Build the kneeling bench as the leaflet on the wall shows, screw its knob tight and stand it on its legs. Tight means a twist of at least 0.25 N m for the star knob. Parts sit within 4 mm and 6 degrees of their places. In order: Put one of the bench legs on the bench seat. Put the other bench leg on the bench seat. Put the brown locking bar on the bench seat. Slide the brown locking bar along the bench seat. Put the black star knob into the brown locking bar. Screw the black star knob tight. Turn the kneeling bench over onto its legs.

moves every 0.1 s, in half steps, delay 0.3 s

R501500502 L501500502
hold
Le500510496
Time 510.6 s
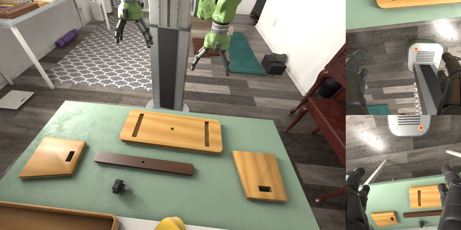C548 R459580429500600500598500478126t518426647i518574647m482574647r482426647e438543499 L543593398500600500402500522126t518574647i518426647m482426647r482574647e536553472

L498498501
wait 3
B501502500
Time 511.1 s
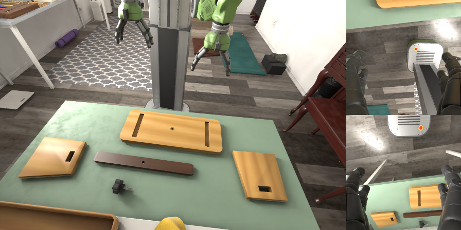C548 R459580429500600500598500478126t518426647i518574647m482574647r482426647e438544498 L543593398500600500402500522126t518574647i518426647m482426647r482574647e536554471

B504509502
B508520505
B513531507
B518541509
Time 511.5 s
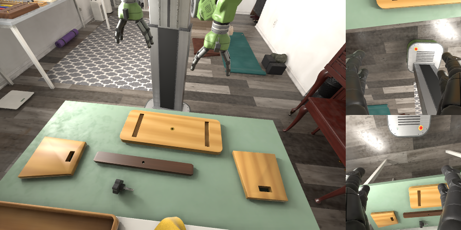C548 R460580429500600500598500478126t518426647i518574647m482574647r482426647e438543498 L543592398500600500402500522126t518574647i518426647m482426647r482574647e536554471

B522550511
R506500493 B524555512
B524557512
B524557512
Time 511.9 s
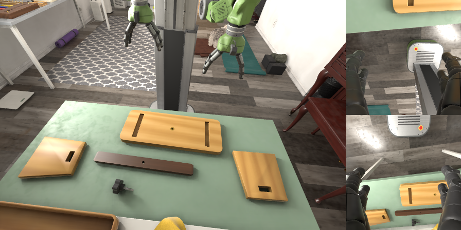C548 R474580420500600500598500480126t518426647i518574647m482574647r482426647e449543489 L557592391501600499402501520126t518574647i518426647m482426647r482574647e547554464

B523554512
B521549511
B517541509
B513531507
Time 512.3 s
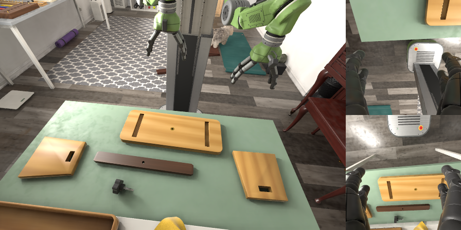C548 R499580403500600501599500484126t518426647i518574647m482574647r482426647e471543473 L584593377500600500401500516126t518574647i518426647m482426647r482574647e570554451

B509520505
hold
hold
hold
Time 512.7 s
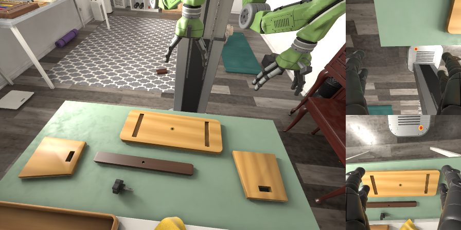C548 R516580392499600501599501486126t518426647i518574647m482574647r482426647e487543461 L602593369500600500401500514126t518574647i518426647m482426647r482574647e587554442

hold
hold
hold
hold
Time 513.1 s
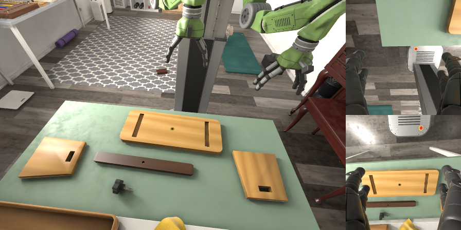C548 R515580393500600500599500487126t518426647i518574647m482574647r482426647e489543460 L601592369501600500401501514126t518574647i518426647m482426647r482574647e589554441

L503500501
hold
hold
R497500503 L497498503
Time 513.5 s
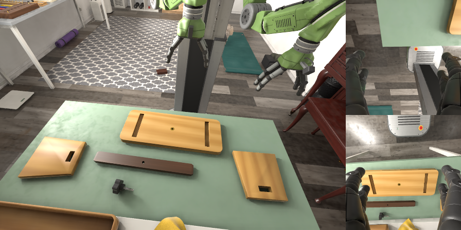C548 R517580392500600500599500487126t518426647i518574647m482574647r482426647e489543459 L602593368500600500401500513126t518574647i518426647m482426647r482574647e589554441

R499506503e500508500 L499506503e500508500
R501520502e500520500 L500520500e500522500
R502534499e500534500 L502536499e500534500
R500546500e500546500 L501548502e500544500
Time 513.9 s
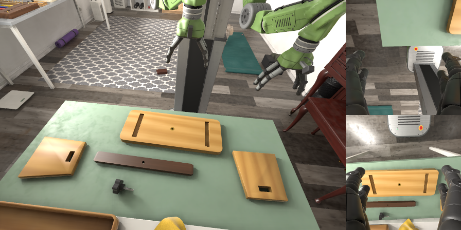C548 R516580392500600500599500487126t518426647i518574647m482574647r482426647e489543459 L602593369500600500401500513126t518574647i518426647m482426647r482574647e589554441

R501554502e500552500 L499554503e499550503
R499550503e500550500 L498548501e500548500
R499546503e500546500 L499544503e500546500
R501544502e500546500 L501544502e500546500
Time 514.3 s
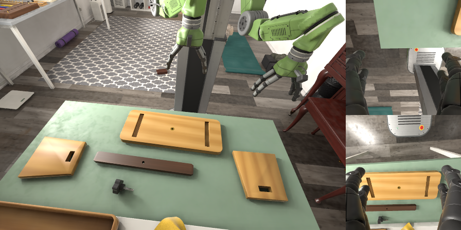C548 R516589392500600500599500487126t518426647i518574647m482574647r482426647e489550459 L602601369500600500401500513126t518574647i518426647m482426647r482574647e589561441

R501544502e500546500 L501546502e500546500
R500544500e500546500 L500544500e500546500
R498546501e500546500 L501544502e500546500
R499542503e500544500 L501542502e500544500
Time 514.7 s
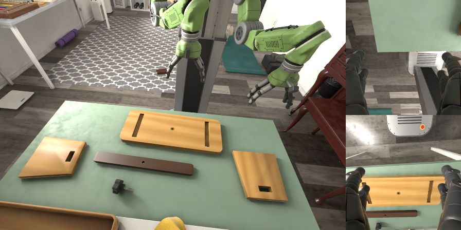C548 R516599392500600500599500487126t518426647i518574647m482574647r482426647e489561459 L602612369500600500401500513126t518574647i518426647m482426647r482574647e589571441

R501532502e500536500 L499534503e499538498
R501518502e499522498 L498518501e501526497
Le499512498
hold
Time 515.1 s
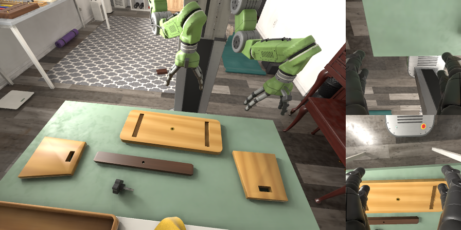C548 R516609392500600500599500487126t518426647i518574647m482574647r482426647e489571459 L602621369500600500401500513126t518574647i518426647m482426647r482574647e589581441

hold
hold
hold
Lt500504498i500496498m500496498r500504498
Lt500513492i500487493m500487493r500513493
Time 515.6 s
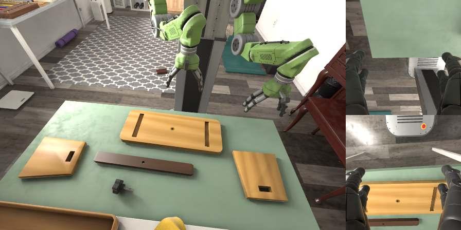C548 R516610392500600500599500487126t518426647i518574647m482574647r482426647e489573459 L602622369500600500401500513126t518574647i518426647m482426647r482574647e589584441

Lt500521486i500478487m500478487r500522487
Lt500522484i500477485m500477485r500523485
Lt500515488i500484488m500484488r500516488
Lt500506494
hold
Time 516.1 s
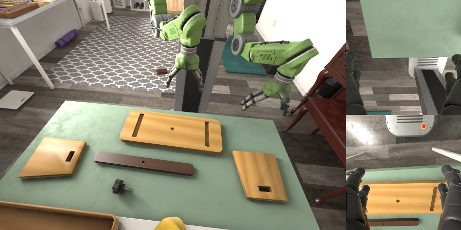C548 R516610392500600500599500487126t518426647i518574647m482574647r482426647e489573459 L602622369500600500401500513126t518591636i518410638m482410638r482590638e589584441

hold
L499500498500506500500
L497500493500514500500
L494498485500522500500
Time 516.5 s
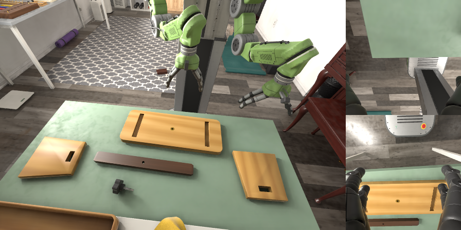C548 R516610392500600500599500487126t518426647i518574647m482574647r482426647e489573459 L602622369500600500401500513126t518601627i518400630m482400630r482600630e589584441

L493498481500528500500t500499500i500499499m500499499r500501499
L493498477500532500500
L492500475500536500500
L492498475500536500500
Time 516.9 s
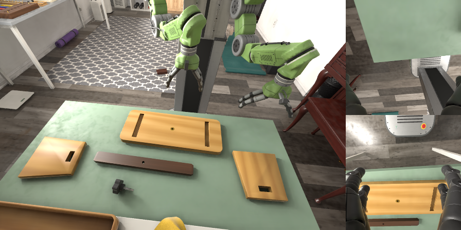C548 R516610392500600500599500487126t518426647i518574647m482574647r482426647e489573459 L601622366500600500403500525126t518601627i518400630m482400630r482600630e589584439

L490498476498536501500t500500501i500499500m500499500r500501500
L490498476498538501500i500499500m500499500r500501500
L490498476500538500500i500501501m500501501r500499501
L492498475500536500500
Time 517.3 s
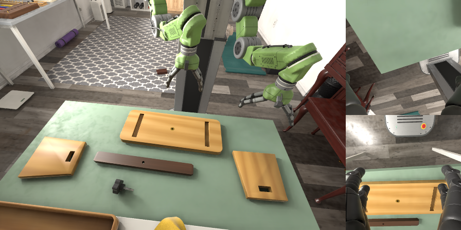C548 R516610392500600500599500487126t518426647i518574647m482574647r482426647e489573459 L600622361500600500413500550126t518600627i518400630m482400630r482600630e590585433

L493498477500536500500t500499501i500502501m500502501r500498501
L492498475498538501500t500498502i500502502m500502502r500498502
L492498475498538501500t500499501i500501500m500501500r500499500
L492498475500536500500t500497501i500504503m500504503r500496503
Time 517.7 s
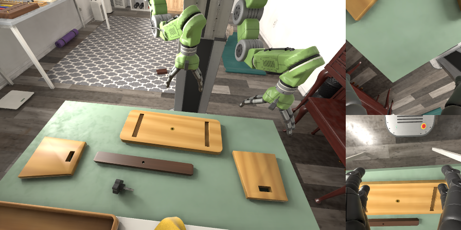C548 R516610392500600500599500487126t518426647i518574647m482574647r482426647e489573459 L598622355500600500430500572126t518600628i518400631m482400631r482600631e591585428

L492498475500536500500t500499500i500500499m500500499r500500499
L491498473498536501500i500499499m500499499r500501499
L492498475498538501500
L492498475500538500500
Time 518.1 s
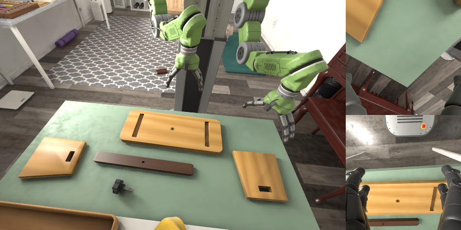C548 R516610392500600500599500487126t518426647i518574647m482574647r482426647e489573459 L596622350500600500453500588126t518597630i518403632m482403632r482597632e591586422

L490498476500536500500i500501500m500501500r500499500
L490498476498536501500t500497502i500505504m500505504r500495504
L490498476498538501500t500501500i500501500m500501500r500499500
L492498475500538500500t500500501
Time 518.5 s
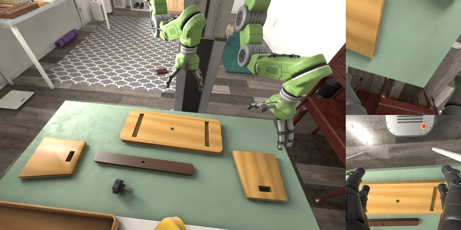C548 R516610392500600500599500487126t518426647i518574647m482574647r482426647e489573459 L595622344500600501479499598126t518597630i518402631m482402631r482598631e591586416

L492498475500536500500t500501500i500499499m500499499r500501499
L492498475498536501500t500499501
L490500476498536501500t500498501i500499500m500499500r500501500
L490500474499538498500i500501500m500501500r500499500
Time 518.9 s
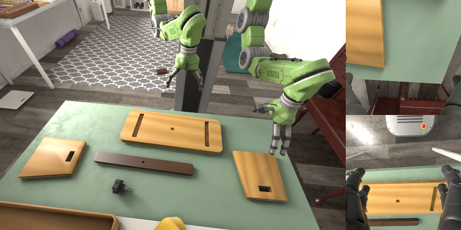C548 R516610392500600500599500487126t518426647i518574647m482574647r482426647e489573459 L593622338500600501507499600126t518597631i518404633m482404633r482596633e590586410

L491498473499538498500
L492500475498536501500
L492502475498536501500i500501501m500501501r500499501
L492500475498536501500t500499501i500499500m500499500r500501500
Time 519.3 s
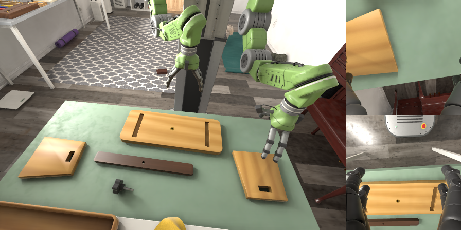C548 R516610392500600500599500487126t518426647i518574647m482574647r482426647e489573459 L591622332500600501535499594126t518595632i518404633m482404633r482596633e590586405

L492500475500538500500i500499500m500499500r500501500
L490502476500538500500i500501500m500501500r500499500
L490502474498536501500t500499501
L490502474498536501500t500497502i500504502m500504502r500496502
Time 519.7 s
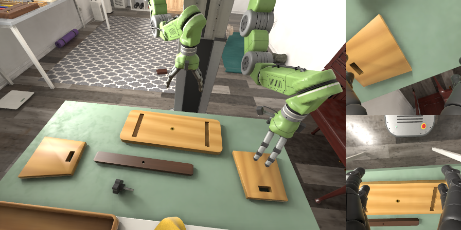C548 R516610392500600500599500487126t518426647i518574647m482574647r482426647e489573459 L590623326500600500559500581126t518595632i518405634m482405634r482595634e589586399

L492502475498536501500t500499501i500501500m500501500r500499500
L492504475499538498500
L492504475499538498500i500499500m500499500r500501500
L490504476498536501500i500499500m500499500r500501500
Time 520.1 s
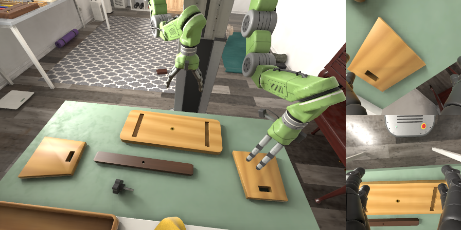C548 R516610392500600500599500487126t518426647i518574647m482574647r482426647e489573459 L588624320499600501579500561126t518592634i518408635m482408635r482592635e589584394

L490504476498536501500t500499501i500501501m500501501r500499501
L492504475498538501500i500501500m500501500r500499500
L491504473498538501500i500500499m500500499r500500499
L490504474498536501500i500501500m500501500r500499500
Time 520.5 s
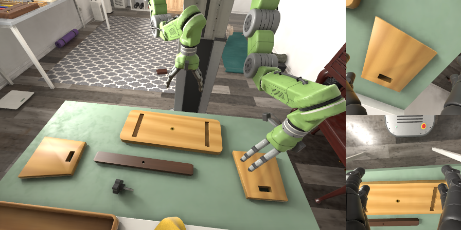C548 R516610392500600500599500487126t518426647i518574647m482574647r482426647e489573459 L586625314500600501593500538126t518593634i518407634m482407634r482593634e588582389

L490504476500536500500
L492504480499532498500
L493502483497524499500t500499501
L496500491498516501500
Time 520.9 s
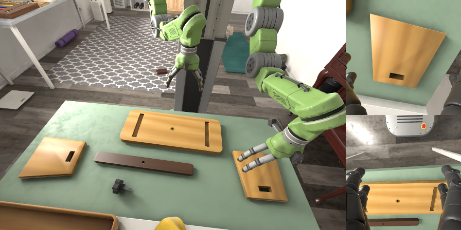C548 R516610392500600500599500487126t518426647i518574647m482574647r482426647e489573460 L584626309499600501599501514126t518592635i518409635m482409635r482591635e587579384

L499500496498510501500
Le501484497
L501498502
Le501484497
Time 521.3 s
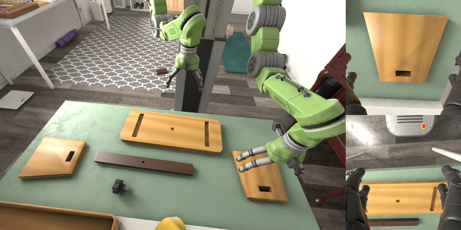C548 R516610392500600500599500487126t518426647i518574647m482574647r482426647e489573460 L583627305500600501600500494126t518591636i518409635m482409635r482591635e586577381

Le501484497
Le501484497
Le501484497
hold
L500496504
hold
Le501484497
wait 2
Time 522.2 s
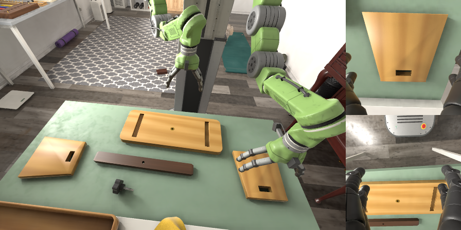C548 R516610392500600500599500487126t518426647i518574647m482574647r482426647e489573460 L583627304500600500600500493126t518591636i518409635m482409635r482591635e586577381

L501504502
L501510502
L501516502
L499520503
L499526503
L499532503
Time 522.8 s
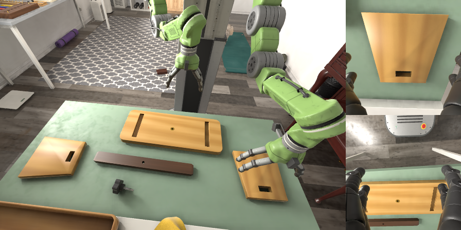C548 R516610392500600500599500487126t518426647i518574647m482574647r482426647e489573460 L583629305500600500600500493126t518591636i518409635m482409635r482591635e586577381

L501532502
L501528502
L501524504
L499518503
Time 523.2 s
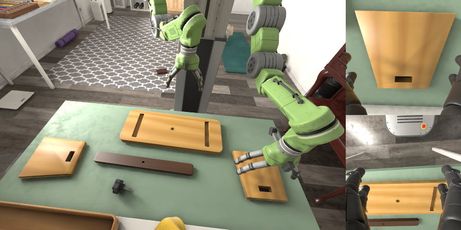C548 R516610392500600500599500487126t518426647i518574647m482574647r482426647e489573460 L583634305500600500600500493126t518591636i518409635m482409635r482591635e586578381

L499512503
L499506503
L501502502
hold
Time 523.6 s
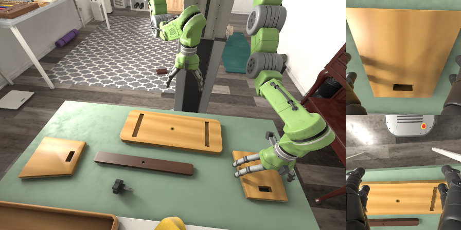C548 R516610392500600500599500487126t518426647i518574647m482574647r482426647e489573460 L583640305500600500600500493126t518591636i518409635m482409635r482591635e586578382

hold
hold
Lt500493505i500504504m500504504r500496504
Lt500488509i500510508m500510508r500490508
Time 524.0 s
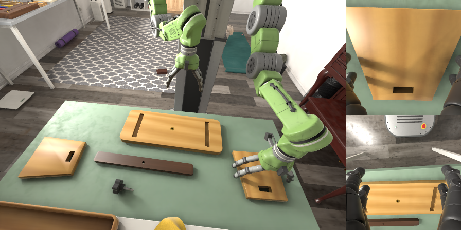C548 R516610392500600500599500487126t518426647i518574647m482574647r482426647e489573460 L583641305500600500600500493126t518591636i518409635m482409635r482591635e587578382

Lt500487509i500510508m500510508r500490508
Lt500488506i500513508m500513508r500487508
Lt500501498i500502500m500514505r500486505
Li500501500m500506502r500486503
Lt500494502i500513505m500510504r500492503
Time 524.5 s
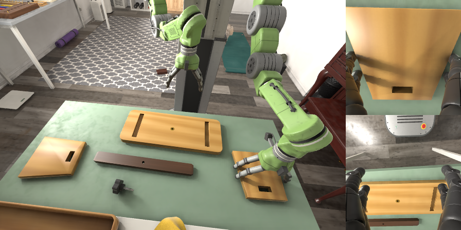C548 R516610392500600500599500487126t518426647i518574647m482574647r482426647e489573460 L583641305500600500600500493126t518582643i518416641m482416641r482584641e587578382

Lt500480507i500534510m500531508r500470508
Lt500468509i500553510m500552508r500449508
Lt500464508i500558508m500557506r500442505
hold
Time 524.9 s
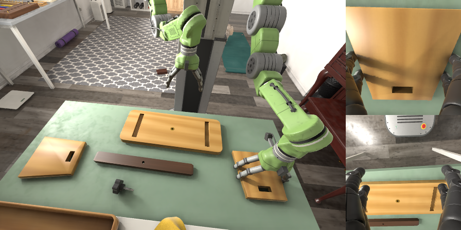C548 R516610392500600500599500487126t518426647i518574647m482574647r482426647e489573460 L583641305500600500600500493126t518581642i518418642m482422644r482577644e587578382

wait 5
L499496503
L499488503
L499478503
L500468500
L501464502
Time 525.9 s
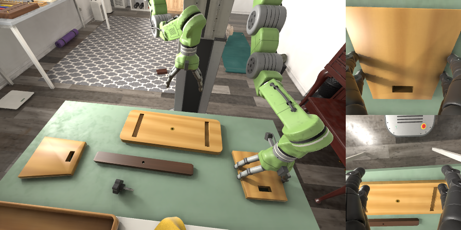C548 R516610392500600500599500487126t518426647i518574647m482574647r482426647e489573460 L583641305500600500600500493126t518579643i518419643m482423645r482575645e586578382

R499500503 L501460502
L499466503
L498472501
L499482503
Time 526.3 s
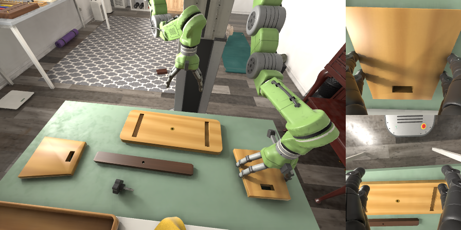C548 R516610392500600500599500487126t518426647i518574647m482574647r482426647e489573460 L583636305500600500600500493126t518579643i518419643m482423645r482575645e587578382

L500486500
L501492502
hold
L499496503
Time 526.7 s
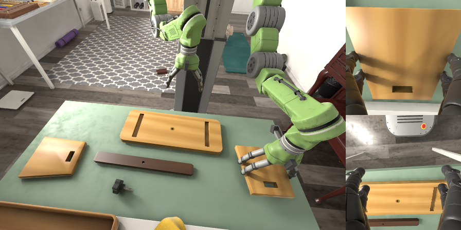C548 R516610392500600500599500487126t518426647i518574647m482574647r482426647e489573460 L583630305500600500600500493126t518579643i518419643m482423645r482575645e586577382

hold
L499494503
L496490506503498503500
L493482509509494505500
L489472515513490510500
L485466517516486513500
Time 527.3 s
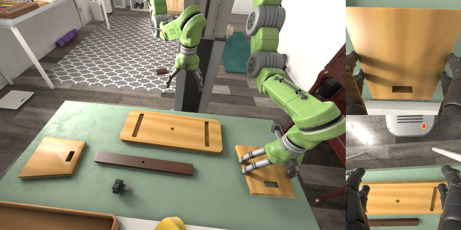C548 R516610392500600500599500487126t518426647i518574647m482574647r482426647e489573460 L583630305500600500600500493126t518579643i518419643m482423645r482575645e586577381

L481464523519482516500
L479460523522480517500
L477460524523482519500
L477460524523482519500
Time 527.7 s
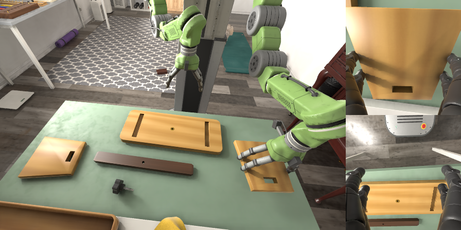C548 R516610392500600500599500487126t518426647i518574647m482574647r482426647e489573460 L581625307493599508600507500126t518579643i518419643m482423645r482575645e587574379

L478462526523482519500
L480464525523480519500
L480468525525480518500
L480472525525482518500
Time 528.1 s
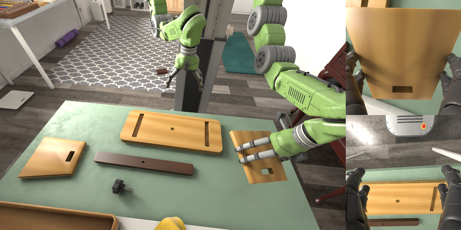C548 R516610392500600500599500487126t518426647i518574647m482574647r482426647e489573460 L576618312478595521597519516126t518579643i518420643m482424645r482575645e589568376

L478476526522482517500
L478480526522480517500
L479484528523480519500
L479488528523482519500
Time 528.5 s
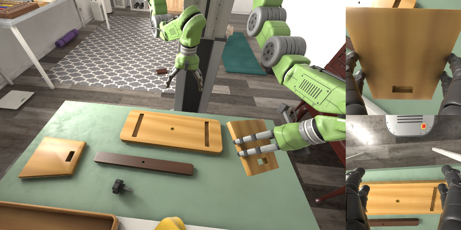C548 R516610392500600500599500487126t518426647i518574647m482574647r482426647e489573460 L571611317463587532590527533126t518579643i518420643m482424645r482575645e591560375

L479494528523482519500
L478498526523480519500
Re501502497 L477500529522480517500e509496512
Re501504497 L474500532520482518500e505506517
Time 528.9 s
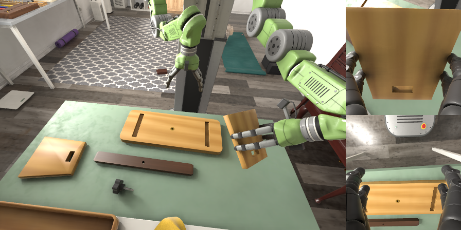C548 R516610392500600500599500487126t518426647i518574647m482574647r482426647e489573460 L566608323447576538581531550126t518579643i518420643m482424645r482575645e594555376

Re501504497 L472500533521482520500e504520522
L471504535523482519500e502532527
Re501502497 L471500535522482517500e502534532
L471500535520482518500
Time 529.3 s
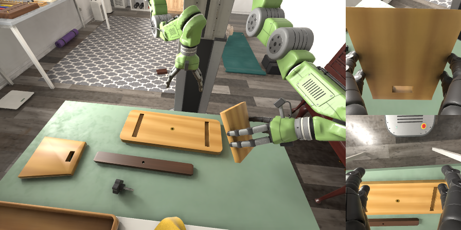C548 R516610392500600500599500487126t518426647i518574647m482574647r482426647e489574459 L560608328432562540568532566126t518579643i518420643m482424645r482575645e595556379

L471502535521480520500
L471502535523480519500
L472502533523482519500
L473500530523482519500
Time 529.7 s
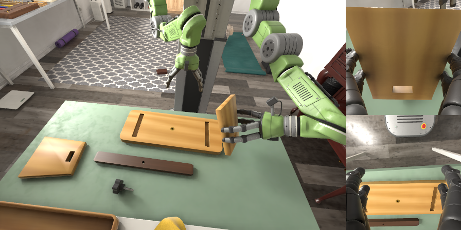C548 R516610392500600500599500487126t518426647i518574647m482574647r482426647e489574459 L554608335420546539554528579126t518579643i518420643m482424645r482575645e595563386

L475502529523482519500
L479502528520482518500
L482502525520480518500
L485502521522480517500
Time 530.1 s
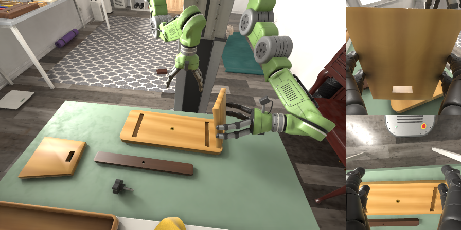C548 R516610392500600500599500487126t518426647i518574647m482574647r482426647e489574459 L547608342410528532538520590126t518579643i518420643m482424645r482575645e595568395

L488504518523482519500
L492502512520482518500
L497506508514486514500
L498508505507492508500
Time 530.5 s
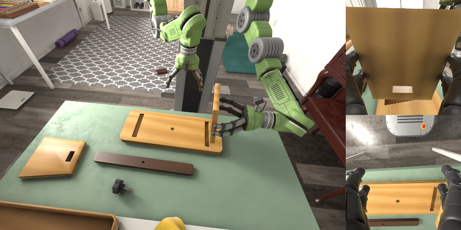C548 R516610392500600500599500487126t518426647i518574647m482574647r482426647e489574459 L543609346403512522523509597126t518579643i518420643m482424645r482575645e594573404

L499514503t500466508i500556508m500557506r500442505
L499520503501500502500
L499520503
L499518503
